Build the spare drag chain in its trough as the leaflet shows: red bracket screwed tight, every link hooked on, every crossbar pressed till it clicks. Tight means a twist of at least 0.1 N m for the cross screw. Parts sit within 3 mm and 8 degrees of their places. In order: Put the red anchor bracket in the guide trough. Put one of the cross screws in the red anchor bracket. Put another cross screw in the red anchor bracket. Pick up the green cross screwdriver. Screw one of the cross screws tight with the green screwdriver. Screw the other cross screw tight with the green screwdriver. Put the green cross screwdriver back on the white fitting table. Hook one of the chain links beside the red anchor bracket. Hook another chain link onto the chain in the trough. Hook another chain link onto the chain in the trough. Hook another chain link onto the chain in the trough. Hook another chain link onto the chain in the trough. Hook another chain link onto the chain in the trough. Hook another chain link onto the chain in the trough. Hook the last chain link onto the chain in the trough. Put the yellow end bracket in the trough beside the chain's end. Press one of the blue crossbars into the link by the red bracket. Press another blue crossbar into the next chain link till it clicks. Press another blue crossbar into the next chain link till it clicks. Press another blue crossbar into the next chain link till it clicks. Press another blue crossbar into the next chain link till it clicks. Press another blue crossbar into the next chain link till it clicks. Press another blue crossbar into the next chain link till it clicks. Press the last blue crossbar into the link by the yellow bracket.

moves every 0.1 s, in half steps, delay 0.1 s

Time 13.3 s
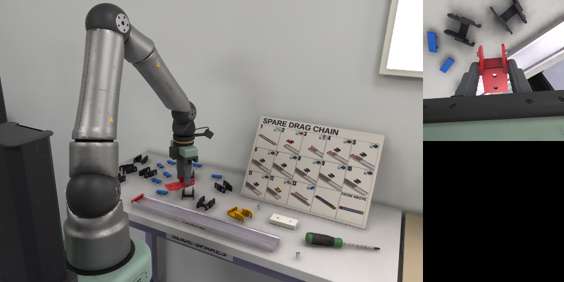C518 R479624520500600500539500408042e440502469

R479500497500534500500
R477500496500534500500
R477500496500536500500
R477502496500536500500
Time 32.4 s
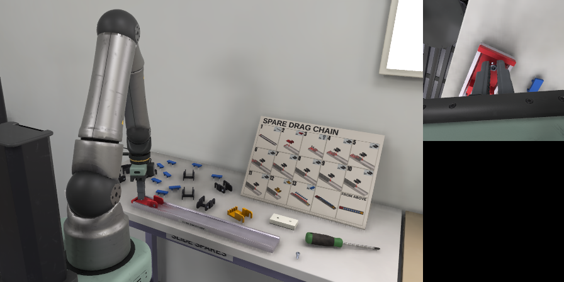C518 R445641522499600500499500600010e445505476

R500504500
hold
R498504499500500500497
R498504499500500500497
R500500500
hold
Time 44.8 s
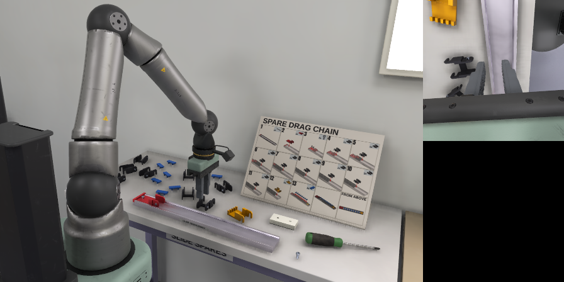C518 R503627495500600500450500413023e445504472

R580504444501500498500
R579504446
R578504447
R576504446e552520513
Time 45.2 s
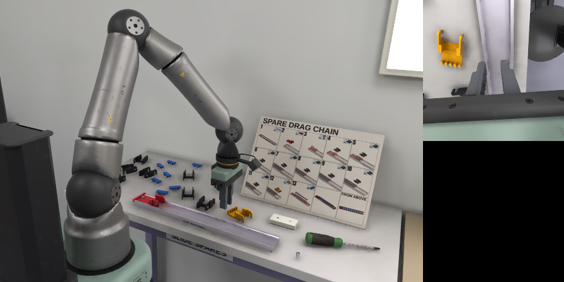C518 R518628484500600501450501413021e457506474

R575502444
R576500442500500500505
R581498442
R580500444498500499497
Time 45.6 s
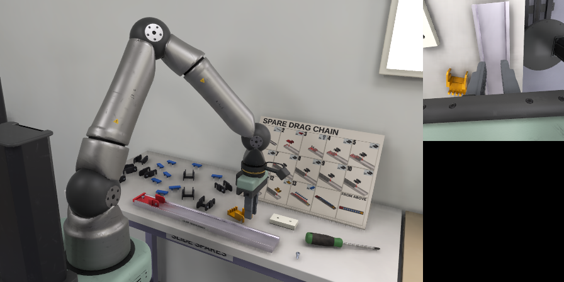C518 R538628470500600501450501413026e470511475

R578506447
R575512448
R570518450
R560524455
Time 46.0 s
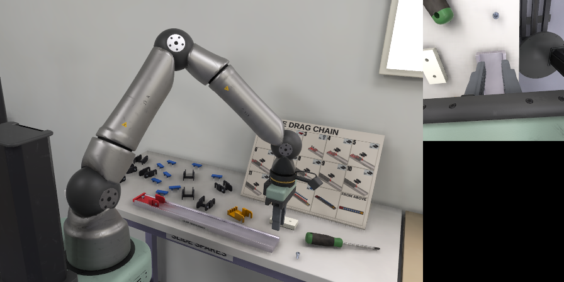C518 R554630459500600500450500413024e484518474

R548530463
R532528476
R513522489
R504512497
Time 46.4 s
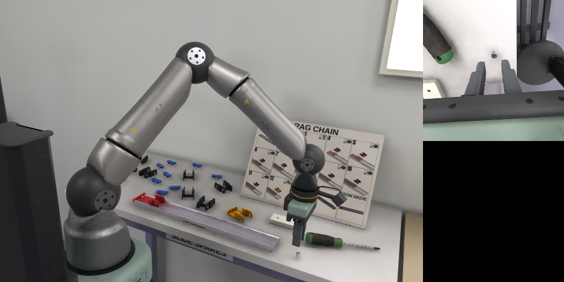C518 R561636453500600500450500413024e493523472

hold
hold
hold
R500504500
R500510500500500500497
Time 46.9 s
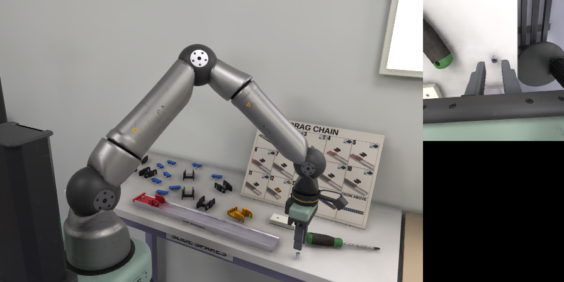C518 R562637453500600500450500413024e493524472

R498516499500500500509
R498520499
R498522499500500500497e508512507
R498522499
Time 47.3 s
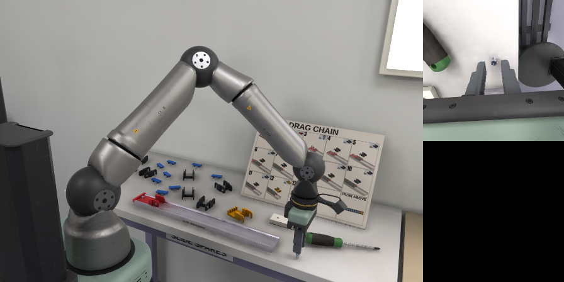C518 R561641453500600500450500413023e495526473

R498516499
R498512499
hold
hold
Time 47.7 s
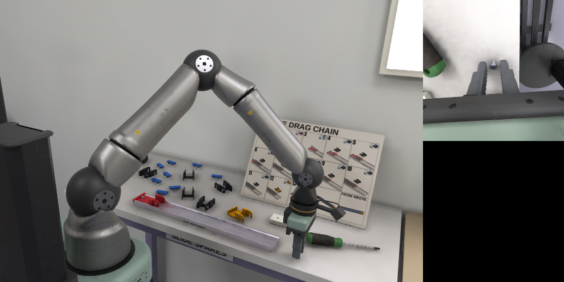C518 R561644453500600500450500413020e496527474

hold
R500498500500500500497
R500496500500500500494
hold
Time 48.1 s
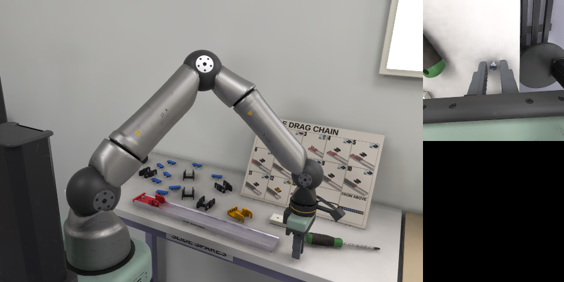C518 R561644453500600500450500413014e496527473

hold
R500500500500500500495
hold
R500500500500500500497
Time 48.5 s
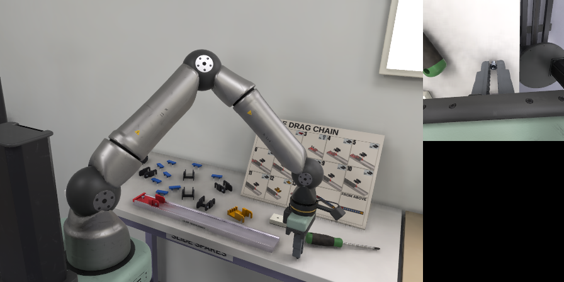C518 R561644453500600500450500413010e495527473

hold
R500500500500500500497
R500500500500500500497
R500500500500500500497
R500500500500500500497
R500500500500500500497
R500500500500500500497
R500492500500500500497
R499478502500500500497
R492460507500500500497
R481446517500500500497
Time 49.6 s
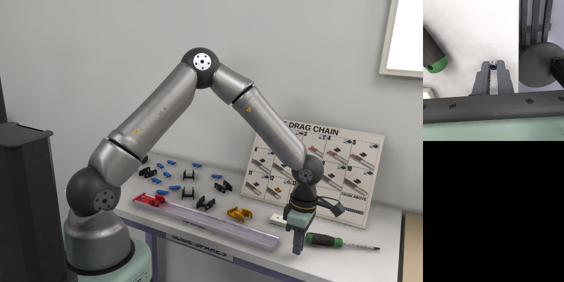C518 R560639453500600500450500413010e493524473

R459446532500500500497
R440454545500500500497
R432466551500500500497
R432474551500502500497
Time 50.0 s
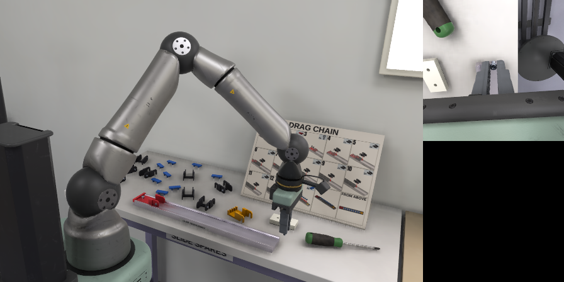C518 R549628462501600500450501413010e478515474

R427484555e435472509
R425490556
R425494559
R425496556
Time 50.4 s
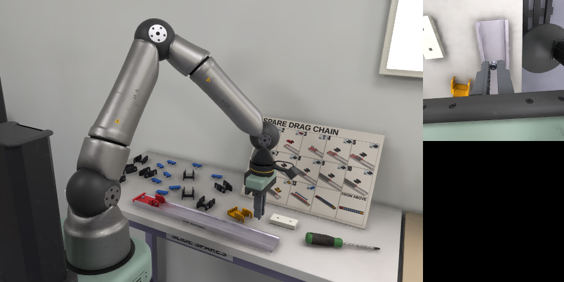C518 R532626475501600500449501414010e464508475

R426498555
R428500551
R424500549
R421500550
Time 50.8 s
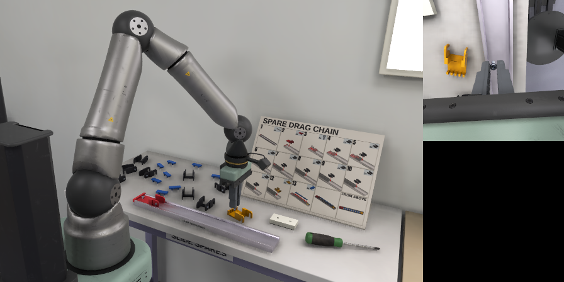C518 R516626486501600500449501414010e452505473

R421502550
R422504548e453494494
R419502546
R418498548
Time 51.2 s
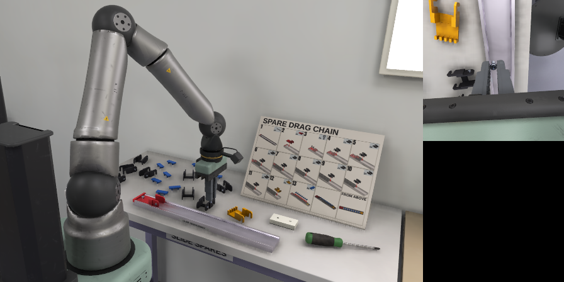C518 R498626497501600500449500414010e441503471

R420500544
R418502543
R415502544
R415500544
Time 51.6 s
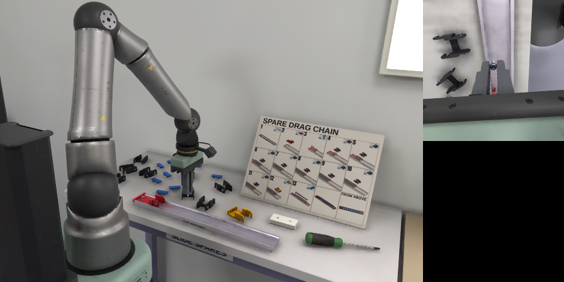C518 R477626508501600500449500414010e432501468

R415504541
R414508539
R419516537
R428526535
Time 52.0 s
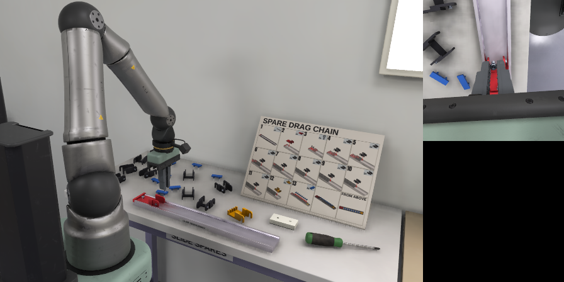C518 R461628516501600500449500414010e424502468

R443540528e466522536
R461548520
R480538512
R492520502
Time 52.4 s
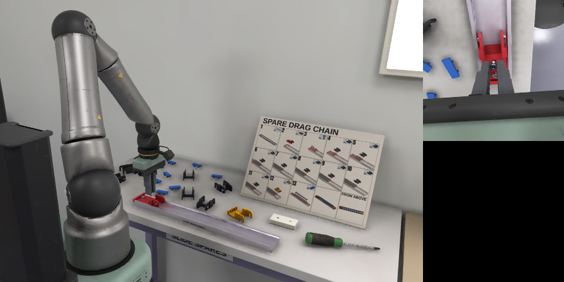C518 R451637521501600500449500414010e419507476

R497510498
R498506499
R499504502500498500497
R500502500500500500497
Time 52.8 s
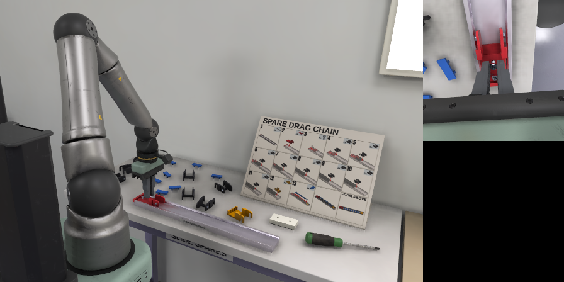C518 R451639521501600500450501413010e419508477

hold
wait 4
R499500502
hold
R499502502
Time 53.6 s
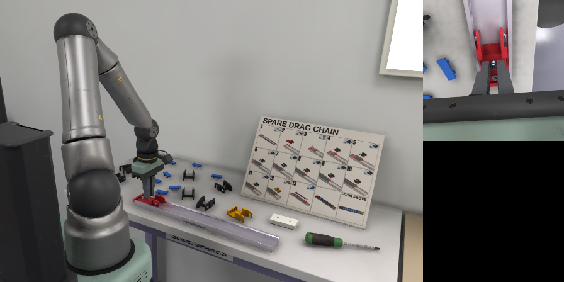C518 R451639521501600500449500414010e419508477

R499502502
R497502501
R497504501
hold
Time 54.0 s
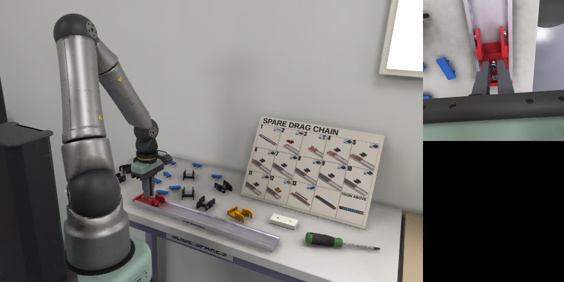C518 R451640521501600500449500414010e418508478

R502502501
hold
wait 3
R500502500
R501504498
